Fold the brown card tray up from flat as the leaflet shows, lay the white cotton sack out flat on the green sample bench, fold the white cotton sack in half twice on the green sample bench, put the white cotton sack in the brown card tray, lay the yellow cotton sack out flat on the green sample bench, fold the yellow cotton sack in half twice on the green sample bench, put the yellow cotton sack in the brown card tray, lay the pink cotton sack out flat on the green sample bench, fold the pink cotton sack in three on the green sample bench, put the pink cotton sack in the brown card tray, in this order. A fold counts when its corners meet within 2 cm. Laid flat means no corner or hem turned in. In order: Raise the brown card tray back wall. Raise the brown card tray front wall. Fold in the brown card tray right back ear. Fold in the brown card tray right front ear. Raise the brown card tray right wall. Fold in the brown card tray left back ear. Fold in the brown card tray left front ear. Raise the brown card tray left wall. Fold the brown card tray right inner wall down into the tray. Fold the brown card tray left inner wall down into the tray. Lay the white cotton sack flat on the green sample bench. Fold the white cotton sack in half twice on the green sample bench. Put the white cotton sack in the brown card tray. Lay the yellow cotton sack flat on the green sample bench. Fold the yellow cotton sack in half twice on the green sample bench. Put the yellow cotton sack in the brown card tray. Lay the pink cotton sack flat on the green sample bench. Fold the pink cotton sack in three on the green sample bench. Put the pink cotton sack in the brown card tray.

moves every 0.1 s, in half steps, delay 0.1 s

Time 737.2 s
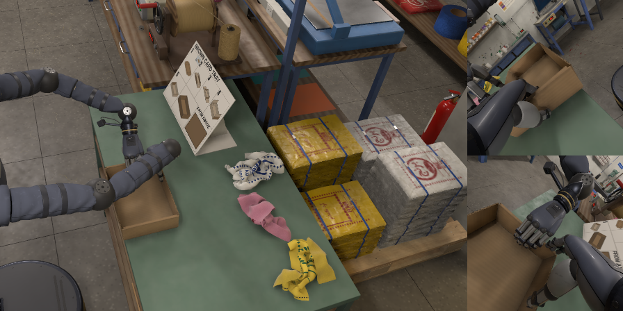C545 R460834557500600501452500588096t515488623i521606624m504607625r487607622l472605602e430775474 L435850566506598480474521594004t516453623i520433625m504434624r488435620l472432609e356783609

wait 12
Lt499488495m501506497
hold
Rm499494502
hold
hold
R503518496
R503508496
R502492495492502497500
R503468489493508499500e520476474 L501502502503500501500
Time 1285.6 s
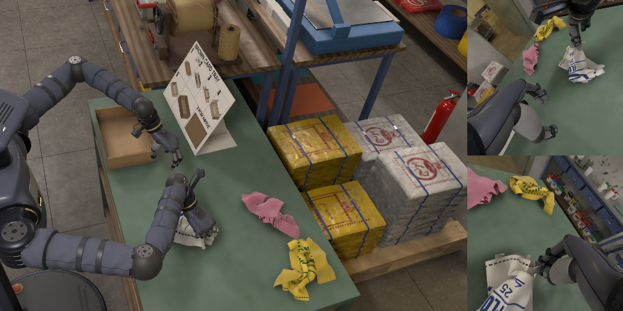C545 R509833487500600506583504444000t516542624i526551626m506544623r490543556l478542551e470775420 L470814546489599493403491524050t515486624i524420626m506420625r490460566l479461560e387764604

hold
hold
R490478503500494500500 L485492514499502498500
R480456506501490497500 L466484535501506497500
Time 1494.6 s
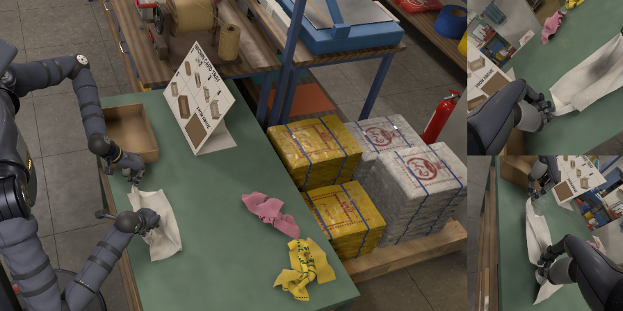C545 R460833484506600501528497596000t513541625i523555626m506557625r490543556l478542551e417800390 L445832538501600501404501472000t515460623i525450625m505458622r490457556l478459551e387758600

R522430513496466506500e555494542 L507430505498502501500
R526422516497464508500 L512424505499502503500
R527418513498466505500 L512422505499504503500
R522410511498470505500 L512414505499506503500
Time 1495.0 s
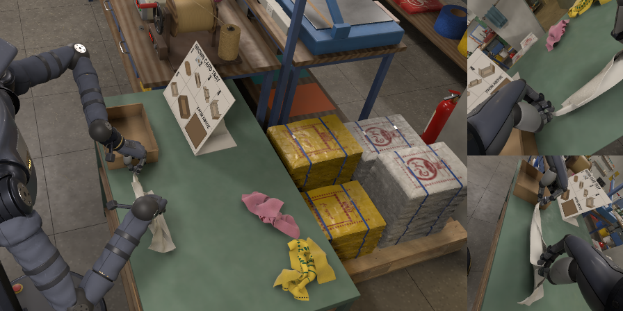C545 R465817487502600501504499600000t514541625i523555626m506557625r490543556l478542551e427798398 L446817539500600500404500473000t515460623i525450625m505458622r490457556l478459551e388750603

R516404510498476505500 L509406504499506503500e497440511
R513398507498480505500 L509398504497508504500e494432510
R513394504498482505500e567444531 L512394505498510505500
R513392504498484505500e566438532 L513394503498510505500
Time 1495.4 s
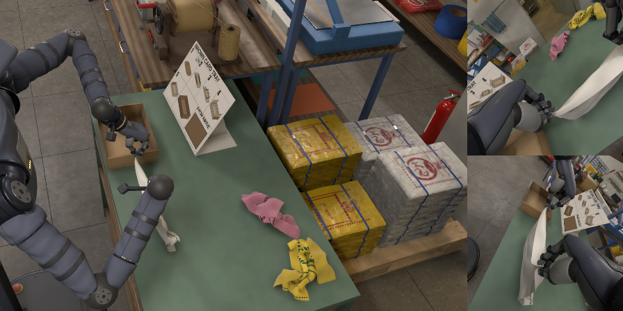C545 R468796489498600499486500599000t514541625i523555626m506557625r490543556l478542551e443790406 L449796540498600499402498479000t515460623i525450625m505458622r490457556l478459551e386737605

R511394503498484505500e560438534 L511394503498510505500
R504394503498486505500e557426520 L505392502498510505500
R497392499498488505500e555408499 L497392499497510504500
R494392496499490507500e550396488 L492394497496512505500
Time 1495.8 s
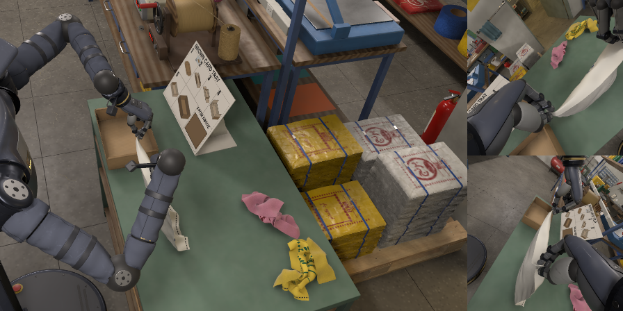C545 R470773490495600498475501597000t514541625i523555626m506557625r490543556l478542551e456776411 L450773541494600498401494486000t515460623i525450625m505458622r490457556l478459551e384724606

R491394496499490507500e541394488 L491394496496512506500
R483402493497490508500e530398485 L483402493496514509500
R474416489498490510500e520410481 L474416489494516510500
R469442487497492513500e509436482 L467442488494516510500
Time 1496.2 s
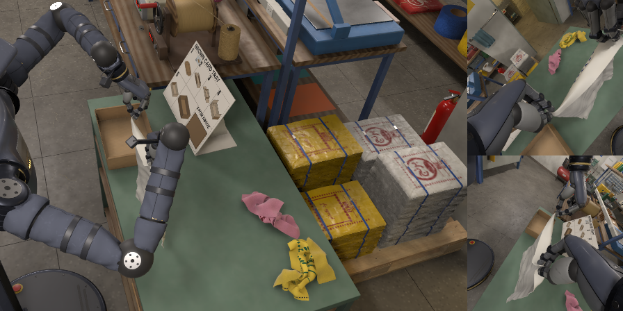C545 R467751488489599495467501595000t514541625i523555626m506557625r490543556l478542551e465753409 L447751539489599496401489497000t515460623i525450626m505458622r490457556l478459551e381714606

R469464487498494510500e502458481 L467464488496516509500
R480484492498496505500e499480485 L480484492
hold
L502500499498500501500
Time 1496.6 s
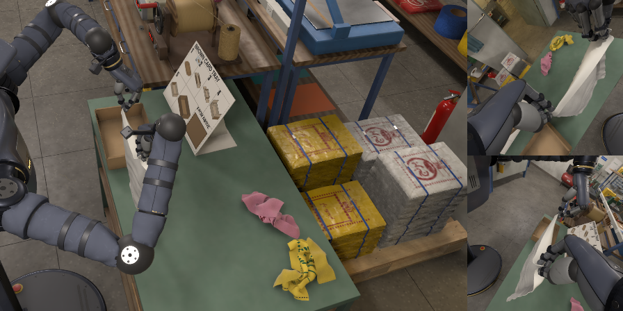C545 R461744486484599494463500593000t514541625i523555626m506557625r490543556l478542551e466742405 L441744537484599494401484505000t515460623i525450626m505458622r490457556l478459551e379711606

hold
hold
L498500501
hold
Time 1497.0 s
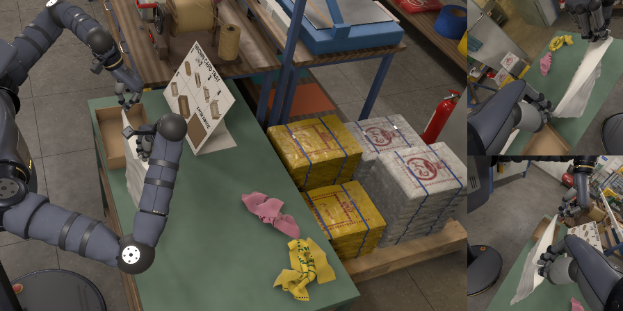C545 R461744486484598493463500593000t514541625i523555626m506557625r490543556l478542551e466742405 L442744537484598494401484506000t515460623i525450626m505458622r490457556l478459551e379711606

R499500498501500502500
R500500500
hold
hold
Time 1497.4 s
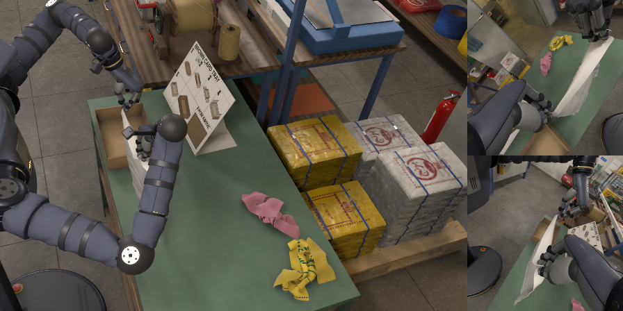C545 R461744486483598494464500593000t514541625i523555626m506557625r490543556l478542551e466743405 L441744537484598494401484505000t515460623i525450626m505458622r490457556l478459551e379711606

hold
hold
hold
hold
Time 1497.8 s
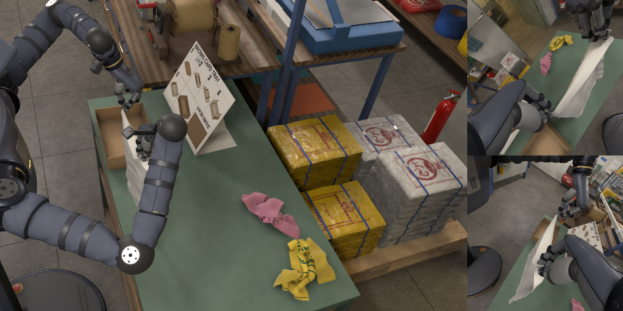C545 R461744486483598494464500593000t514541625i523555626m506557625r490543556l478542551e466743405 L441744537484598494401484505000t515460623i525450626m505458622r490457556l478459551e379711606

hold
hold
hold
hold
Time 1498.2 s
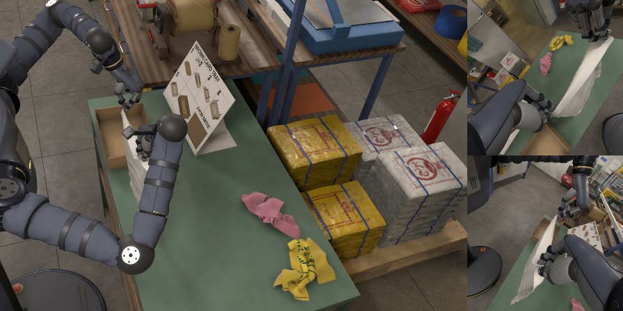C545 R461744486483598494464500593000t514541625i523555626m506557625r490543556l478542551e466743405 L441744537484598494401484505000t515460623i525450626m505458622r490457556l478459551e379711606

hold
hold
hold
hold
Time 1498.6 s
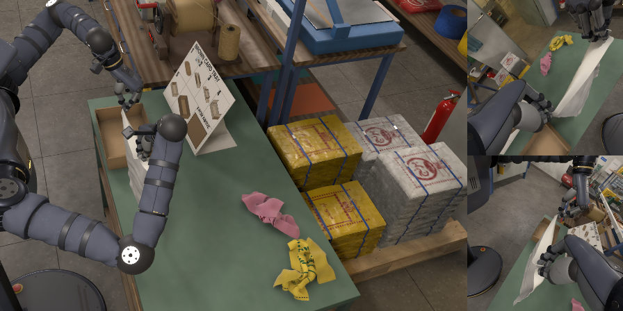C545 R461744486483598494464500593000t514541625i523555626m506557625r490543556l478542551e466743405 L441744537484598494401484505000t515460623i525450626m505458622r490457556l478459551e379711606

hold
hold
hold
hold
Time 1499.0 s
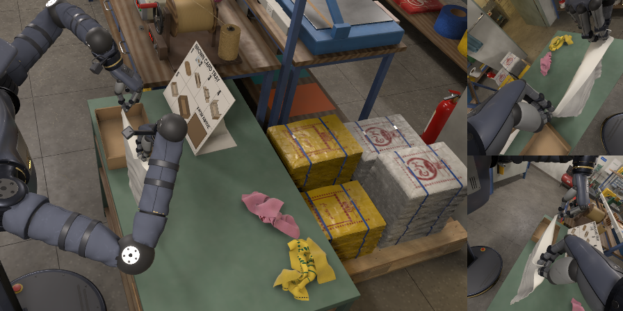C545 R461744486483598494464500593000t514541625i523555626m506557625r490543556l478542551e466743405 L441744537484598494401484505000t515460623i525450626m505458622r490457556l478459551e379711606

hold
hold
hold
hold
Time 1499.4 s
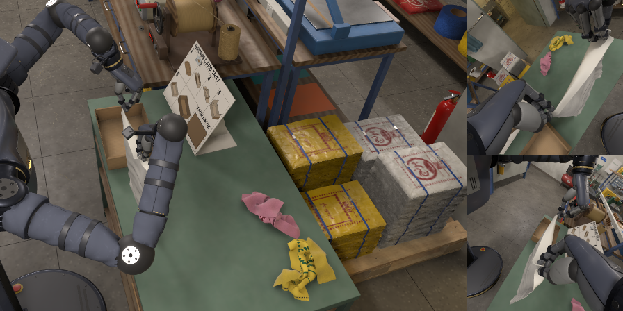C545 R461744486483598494464500593000t514541625i523555626m506557625r490543556l478542551e466743405 L441744537484598494401484505000t515460623i525450626m505458622r490457556l478459551e379711606

hold
hold
hold
hold
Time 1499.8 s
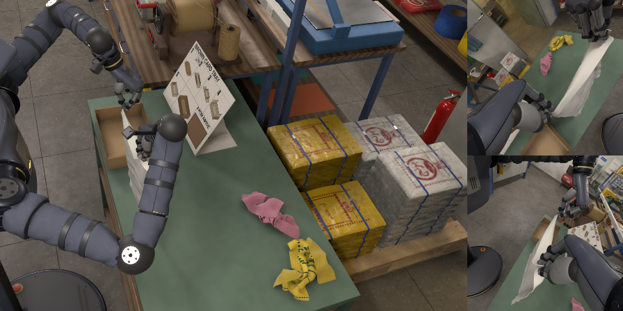C545 R461744486483598494464500593000t514541625i523555626m506557625r490543556l478542551e466743405 L441744537484598494401484505000t515460623i525450626m505458622r490457556l478459551e379711606

hold
hold
R496500497 L496502500
R479504490497500504500 L478504493500496504500
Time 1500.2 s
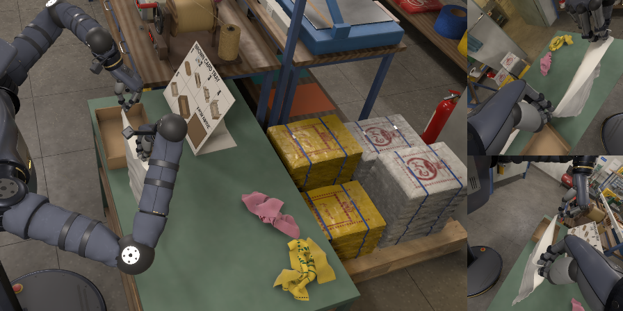C545 R461744486483598494464500593000t514541625i523555626m506557625r490543556l478542551e466743405 L441744537484598494401484505000t515460623i525450626m505458622r490457556l478459551e379711606

R457508482496500509500 L456508484498492510500
R431512470494500514500e487502462 L428512474497486517500
R415514460494500519500e481496445 L412514468497482521500
R423512463493500517500e482498451 L421512473498484519500
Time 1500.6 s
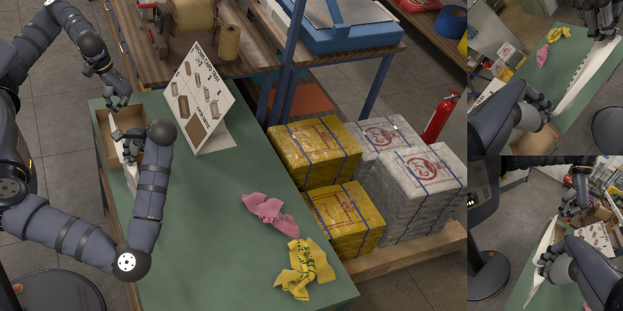C545 R450746481476596490464500593000t514541625i523555626m506557625r490543556l478542551e465743401 L430746533475596491403475498000t515460623i525450626m505458622r490457556l478459551e378710606

R444510474496500513500e486500469 L443508480498490514500
R472506489497500508500 L471504492500494509500t502481492
R494502496
L501502502
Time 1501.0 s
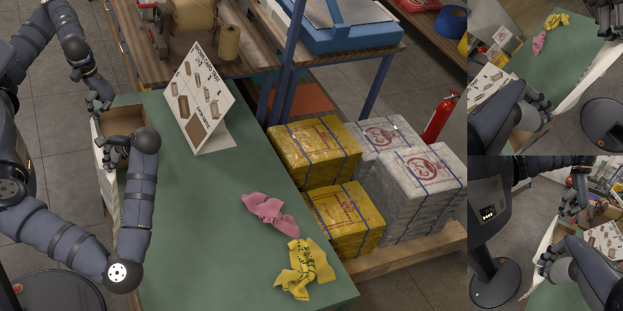C545 R439748477468594488464500593000t514541625i523555626m506557625r490543556l478542551e462743393 L419748529468594488406467491000t515459623i525450626m505458622r490457556l478459551e377708606

hold
hold
R499502498 L500502500
R502512499e501512502 L501510502e498514501
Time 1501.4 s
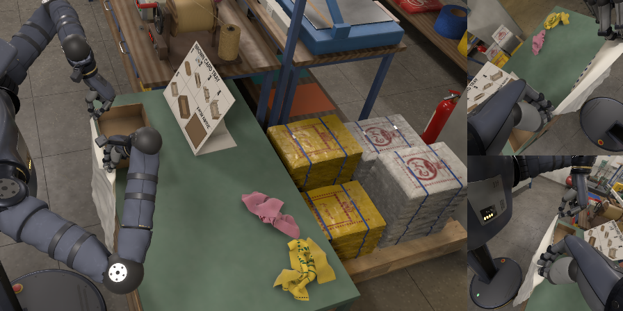C545 R439748477468594488464500593000t514541625i523555626m506557625r490543556l478542551e462743393 L419748529468594488406467491000t515459623i525450626m505458622r490457556l478459551e377708606

R503524501e501526502 L501524502e498528501
R503536501e501538502 L502536504e498540501
R503546501e500546500 L503546501e499546503
R502556499e498552496 L501556502e499552503
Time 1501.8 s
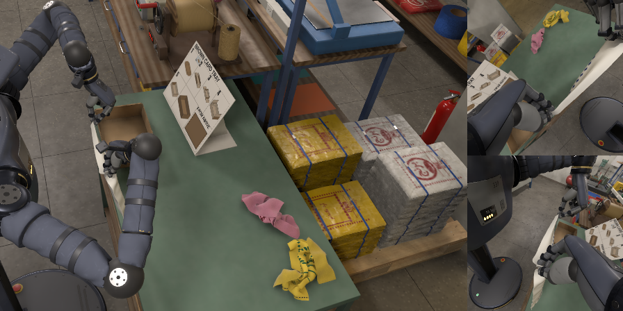C545 R439754477468594488464500593000t514541625i523555626m506557625r490543556l478542551e462748393 L419754529468594488406467491000t515459623i525450626m505458622r490457556l478459551e377713606

R502556499e498550496 L500556500e499552503
R502548499e499546498 L500548500e499548503
R502544499e500546500 L501544502e498546501
R502542499e500544500 L501542502e498546501
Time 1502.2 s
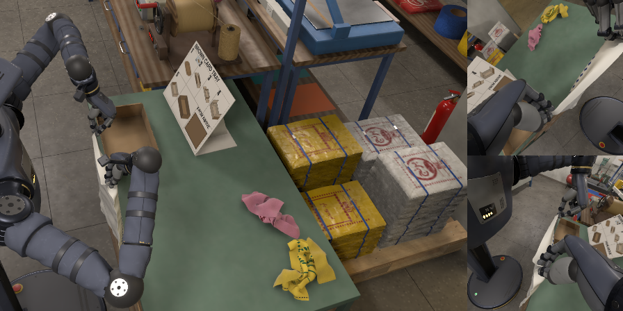C545 R439766477468594488464500593000t514541625i523555626m506557625r490543556l478542551e461759393 L419766529468594488406467491000t515459623i525450626m505458622r490457556l478459551e377724606

R502544499e500544500 L503544501e498546501
R502544499e500544500 L503544501e500546500
R502546499e500546500 L501544502e498546501
R502546499e500546500 L500544500e498546501
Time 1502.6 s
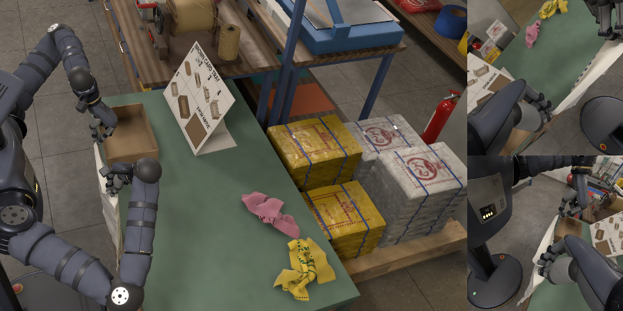C545 R439776477468594488464500593000t514541625i523555626m506557625r490543556l478542551e461769392 L419776529468594488406467491000t515459623i525450626m505458622r490457556l478459551e377734606

R502544499e501544502 L500544500e498546501
R502536499e502542504 L501536502e498542501
R502524499e503532505 L501524502e497532499
R502510499 Le498516501
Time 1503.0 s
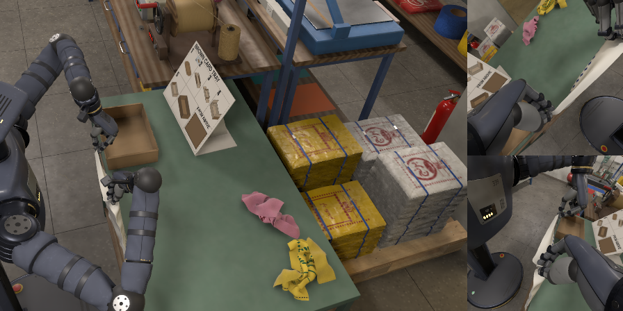C545 R439785477468594488464500593000t514541625i523555626m506557625r490543556l478542551e462779393 L419785529468594488406467491000t515459623i525450626m505458622r490457556l478459551e377743606

hold
hold
hold
hold
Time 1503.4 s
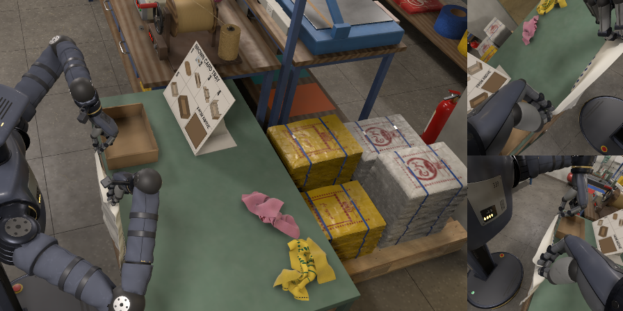C545 R439785477468594488464500593000t514541625i523555626m506557625r490543556l478542551e462780393 L419785529468594488406467491000t515459623i525450626m505458622r490457556l478459551e377745606

hold
hold
R513516504500502496500 L514518506503500496500
R530536510502506490500 L529536512503498492500
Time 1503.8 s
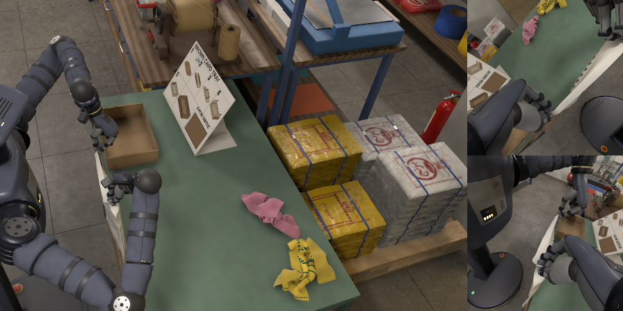C545 R439785477468594488464500593000t514541625i523555626m506557625r490543556l478542551e462780393 L419785529468594488406467491000t515459623i525450626m505458622r490457556l478459551e377745606

R547558517503510487500 L543558518505496488500
R557572520503512483500 L555572524508494485500
R563578522503512480500 L561580527509492482500
R565578523505512479500 L563580526509492482500
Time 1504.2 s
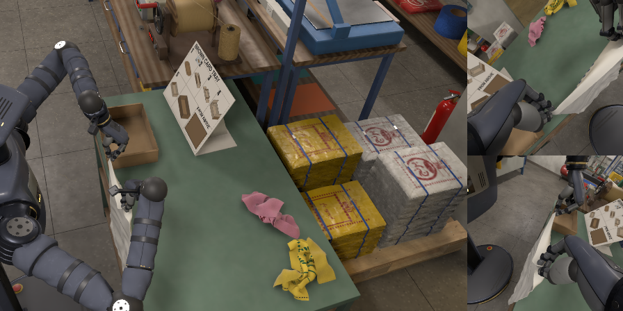C545 R450798481477597492471501596000t514541625i523555626m506557625r490543556l478542551e460784392 L429799534477597491404476486000t515459623i525450626m505458622r490457556l478459551e379751606

R569574525503516480500 L566574527509494482500e516536501
R574568527503518483500 L574566530508496485500e519534497
R580560529503518485500 L580558533506496486500e520534494
R585554531503520487500 L583556536505496488500e520530494
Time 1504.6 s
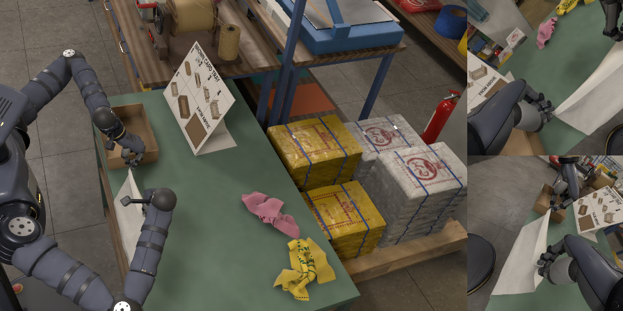C545 R465814487488599496482502598000t514541625i523555626m506557625r490543556l478542551e459789392 L445814539488599496403488481000t515459623i525450626m505458622r490457556l478459551e383759606

R588552532503522487500 L585554535505496488500
R588552532503522487500 L585552535505496488500
R588552532503520487500 L585552535503496489500
R588552532503520487500 L586552537505496488500
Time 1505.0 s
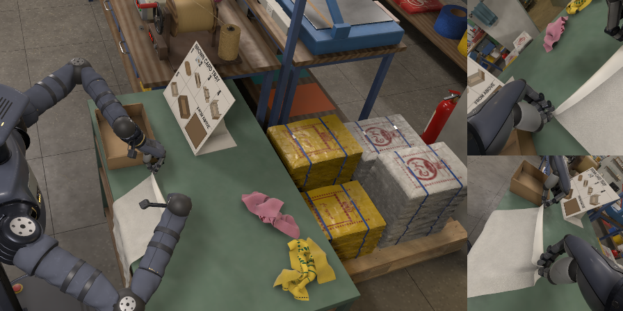C545 R484825494495600499498501600000t514541625i523555626m506557625r490543556l478542551e461794397 L463825546496600498403495478000t515459623i525450626m505458622r490457556l478459551e388766604

R588552532503522487500 L586552537505496488500e533526481
R588548532503524487500 L586550537505496488500
R591542532503526489500 L589542538505498488500
R593538533504528491500 L590538540504500491500
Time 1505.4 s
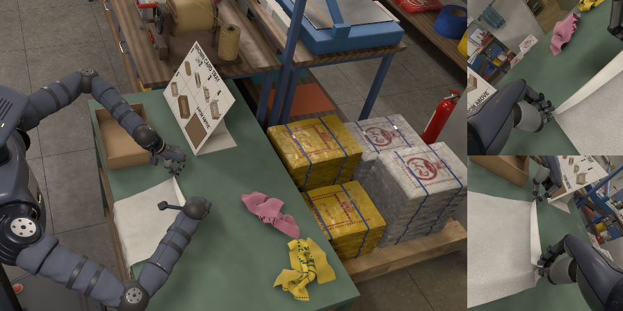C545 R500834500502600501512499599000t513541625i523555626m506557625r490543556l478542551e462798406 L480834552502600500403502475000t515459623i525450626m505458622r490457556l478459551e395772600

R593536533506528490500 L592536540504500491500e537520468
R594534535505530488500 L592534540506500490500
R596534534505530488500 L592534539505500488500
R591534532505526488500 L589534538505500488500
